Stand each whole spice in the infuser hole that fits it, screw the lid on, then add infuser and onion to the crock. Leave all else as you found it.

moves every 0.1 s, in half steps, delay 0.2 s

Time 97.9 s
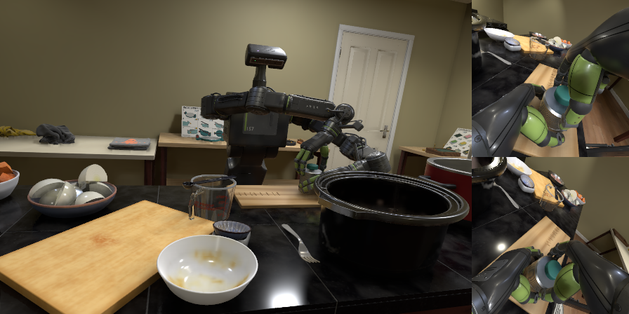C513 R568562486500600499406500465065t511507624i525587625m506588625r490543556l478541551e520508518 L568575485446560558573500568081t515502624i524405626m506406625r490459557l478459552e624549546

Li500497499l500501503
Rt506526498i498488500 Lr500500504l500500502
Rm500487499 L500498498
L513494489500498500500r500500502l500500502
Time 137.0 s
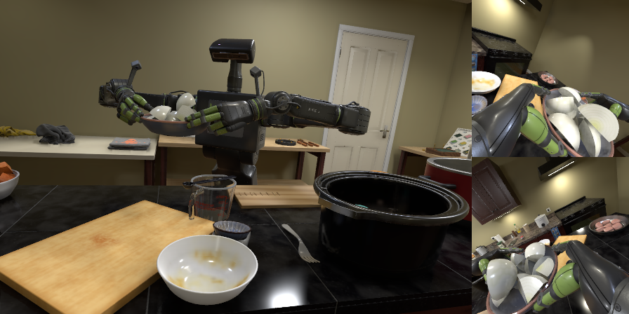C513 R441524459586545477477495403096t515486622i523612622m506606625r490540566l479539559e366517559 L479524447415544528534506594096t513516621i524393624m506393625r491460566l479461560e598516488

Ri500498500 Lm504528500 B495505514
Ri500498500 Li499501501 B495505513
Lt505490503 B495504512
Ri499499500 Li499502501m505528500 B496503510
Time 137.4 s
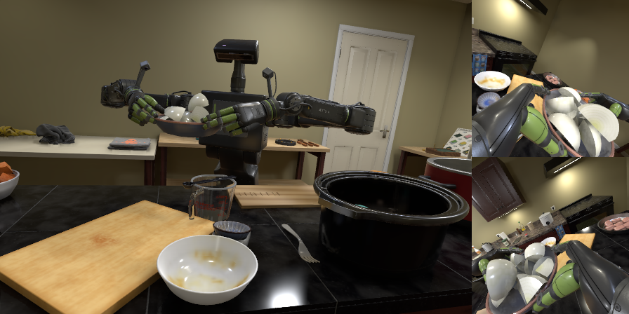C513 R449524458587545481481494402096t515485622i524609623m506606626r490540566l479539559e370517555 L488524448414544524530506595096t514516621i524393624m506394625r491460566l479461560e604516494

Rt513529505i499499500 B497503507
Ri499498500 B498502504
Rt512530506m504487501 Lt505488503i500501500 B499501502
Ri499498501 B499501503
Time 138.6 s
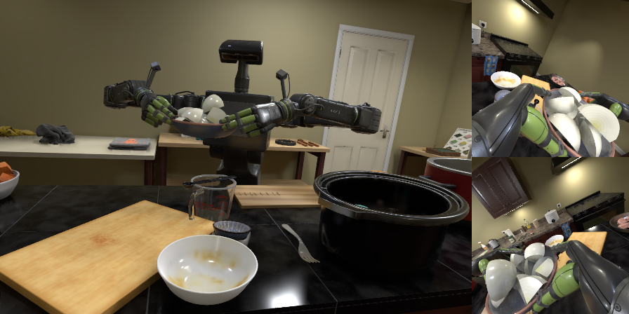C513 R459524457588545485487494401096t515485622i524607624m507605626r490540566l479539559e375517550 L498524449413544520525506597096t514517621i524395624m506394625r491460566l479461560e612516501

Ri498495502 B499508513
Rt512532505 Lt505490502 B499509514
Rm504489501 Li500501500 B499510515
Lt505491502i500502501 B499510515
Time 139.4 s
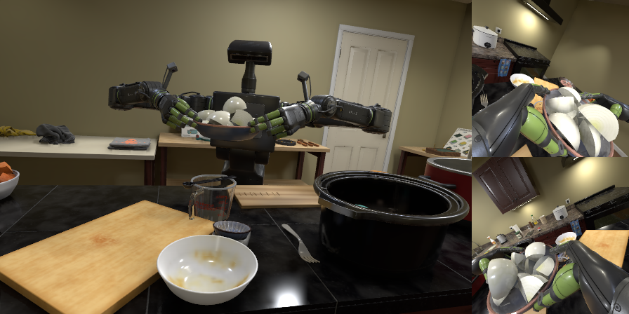C513 R478524453589545494496494400096t514488623i523601626m506608625r490540566l479539559e386517538 L518524448411544512516506599096t513515621i524393623m507393625r491460566l479461560e626516509

Rt513528505i499506498 Li499508503m504528501 B500508512
Ri499506498 Li498508503 B499507510
Rt513527505i499507498m504485502 Li499506501 B499505508
R512490503 Li500496499 B500504506
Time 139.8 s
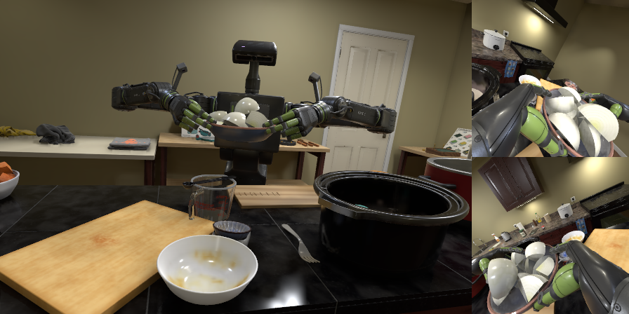C513 R486524452589545497499495400096t514488623i524602626m506608625r490540566l479539559e391517533 L525524448411544509513506599096t513515621i523401626m507393625r491460566l479461560e632516514

Ri499507498m504484502 Li501492498 B500503503
Rt514526505 Li501491498 B500501501
Ri498507497 Li500495498 B500501502
Rm503483502 Li500495498 B500502504
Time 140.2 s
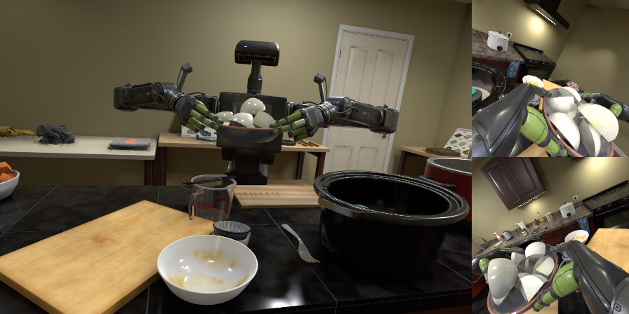C513 R488524452589545498500494400096t514488623i524604625m506608625r490540566l479539559e392517532 L528524448411544508512506599096t513515621i524398626m507393625r491460566l479461560e634516515

Ri498507498 Lt505492502i500495498m504529500 B500503506
Rt514525505 Li499495498 B500505508
Rm504483501 B499507510
Rt513526505 B499508511
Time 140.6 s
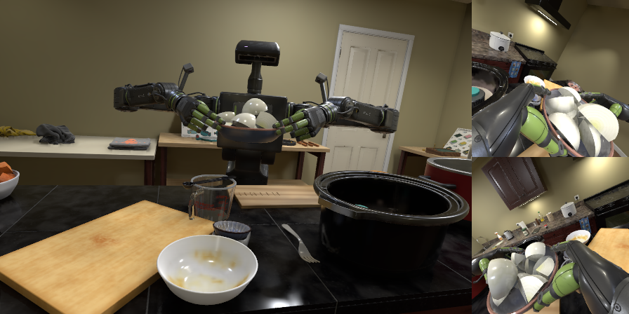C513 R491524451589545499502494400096t514487623i523610622m506607625r490540566l479539559e395517530 L531524449411544506510506599096t514515621i524394624m507393625r491460566l479461560e636516517

Ri499500500 B499508513
Rt513527505i499499500 Li499501500 B500509514
Lt505491503 B500510515
Ri499498501 Li499503501m503529500 B499510516
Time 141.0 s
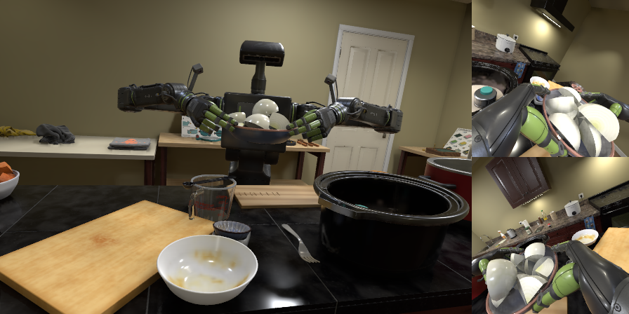C513 R501524450589545503506494400096t515485622i523609623m506605625r490540566l479539559e400517525 L541524450410544503506506600096t514516621i524392623m507394625r491460566l479461560e642516522

Lt505490503i499506503 B499510516
Rt513529505 Li499508503 B499510515
Rt513530505i499498500m504486501 Lt505489503i499506502m504527501 B499510515
Ri499497501m504487501 Li499505501 B499509514
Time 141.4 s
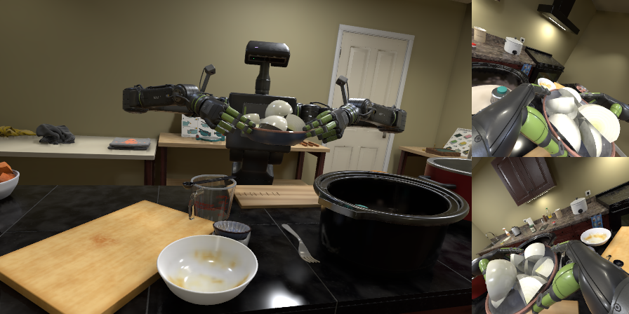C513 R511524449589545507510494401096t515485622i524608623m506605625r490540566l479539559e407517520 L550524451410544499501506600096t514517621i524396625m506395625r491460566l479461560e649516528

Li499501500m504527501 B500508513
Rt512531506i499496502m504487502 Lm504527501 B500507511
Lt505491502i500495499 B499506510
Rt512530506i498495502 Li501494499 B499505508
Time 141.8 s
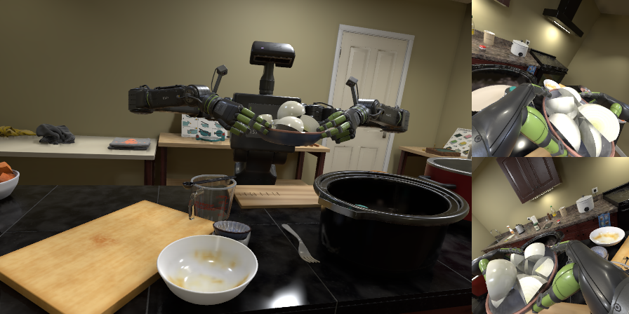C513 R520524449589545510514494401096t515485622i524608623m506605625r490540566l479539559e413517515 L559524452410544495497506600096t514516621i523401626m506394625r491460566l479461560e655516533

Rt512529505 Li501494498m505527501 B500504506
Ri498495501m504487501 Li500495498
Li500495498 B500501501
Ri498494502m504488501 Li500494498 B500501502
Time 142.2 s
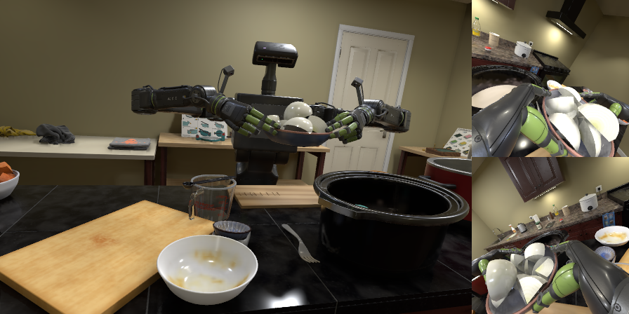C513 R524524450589545512516494401096t515486622i524608624m506606626r490540566l479539559e416517513 L563524453410544494496506600096t514515621i524397625m506394625r491460566l479461560e657516536

Li500493497 B500503504
B500504506
Rt512528505i498494502 B499505508
Rt512527505i498494502 B499507510
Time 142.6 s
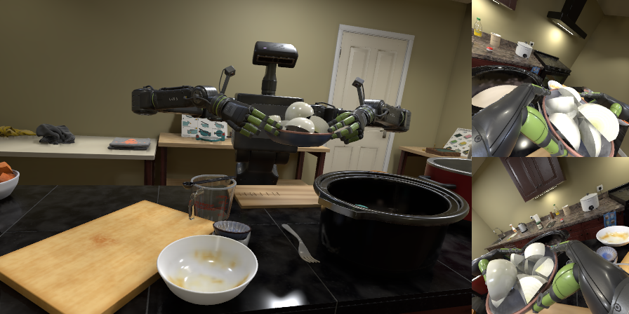C513 R526524449589545513517494402096t515486622i524607624m506606626r490540566l479539559e418517512 L565524453411544493495506600096t514515621i524394624m506393625r491460566l479461560e659516537

B499508512
Rt512526506i498494502m504489501 B500509514
Li499495498 B500509515
Rt512526506i497494502 B499510515
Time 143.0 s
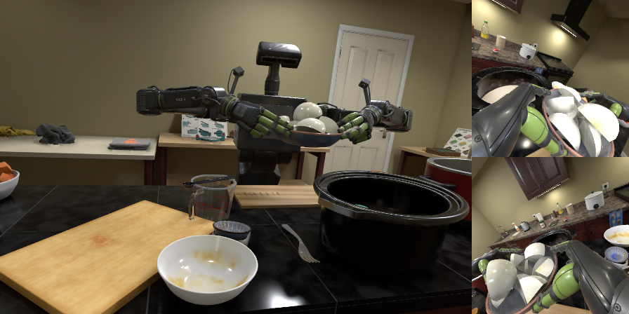C513 R534524450588545516521494402096t515485622i524606624m506605626r490540566l479539559e424517509 L573524456411544489491506599096t514516621i524395624m506394625r491460566l479461560e664516543

Rt512526506 B499510515
Li499497499 B499510515
Rm505490501 B499510515
Ri497498500 Li499499500 B499509514
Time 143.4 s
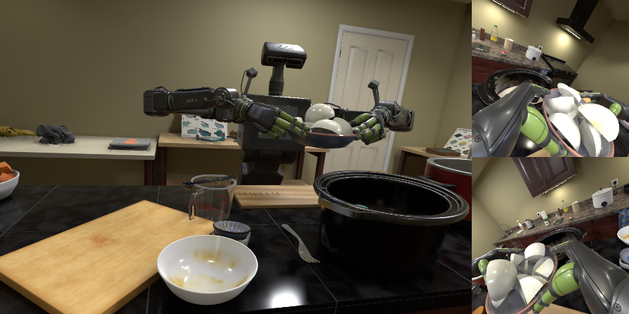C513 R546524451587545521526494404096t514485622i524603625m506605626r490540566l479539559e431517505 L585524459412544485486506599096t514516621i524391623m506394625r491460566l479461560e669516550

Li499501500 B500508513
Ri497499500m505491501 Li500502501 B500507511
Rt513526505i497502499 B499506509
Rt513526505i498506498 Li500501500 B499504507
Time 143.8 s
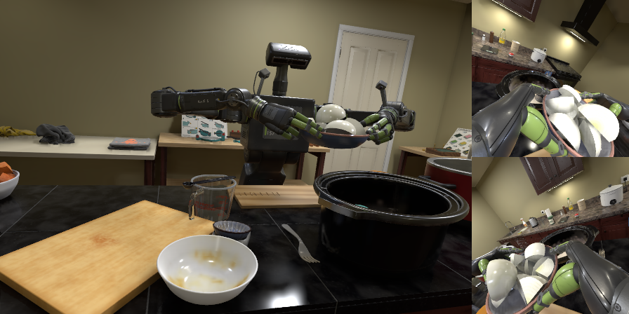C513 R553524452586545524529494405096t514486622i523598627m506606625r490540566l479539559e438517501 L592524461412544482482506598096t514516621i523392623m506394625r491460566l479461560e674516556

Ri499508497 Li499502501 B500503505
Ri499509497 Li499503501
Ri499510497
Ri499511496 Li499504501
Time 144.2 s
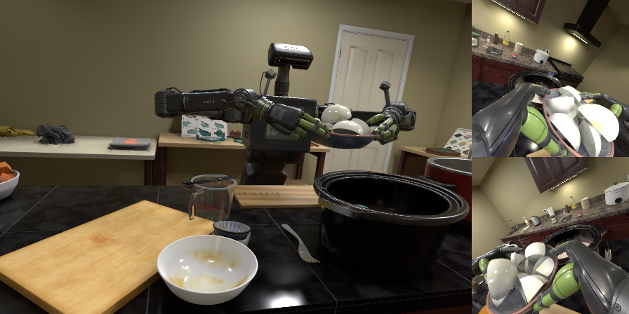C513 R557524453586545525531494405096t514487623i523599626m506607625r490540566l479539559e441517500 L595524462412544480481506598096t514516621i524392623m506394625r491460566l479461560e676516558

Rt514525504i499510496m505488501 Lt505491502
Ri499509496
Ri498509496 Li499503501
Rt514525505i498508497m505487502
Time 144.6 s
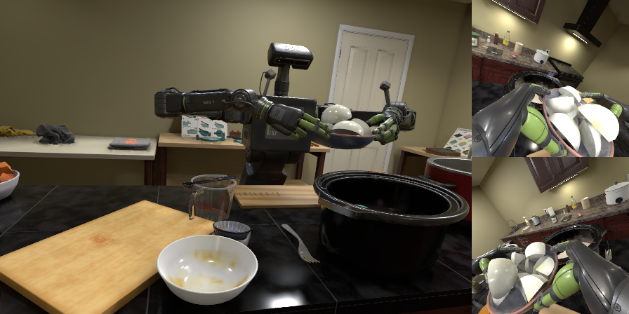C513 R556524453586545526531494405096t514488623i524605624m506608625r490540566l479539559e441517500 L595524462412544480481506598096t514515621i524394624m506393625r491460566l479461560e676516558

Ri497504499 Li499503501
Rt513525505i498500500m504487502 Li499503501
Ri499498501
Ri499497501
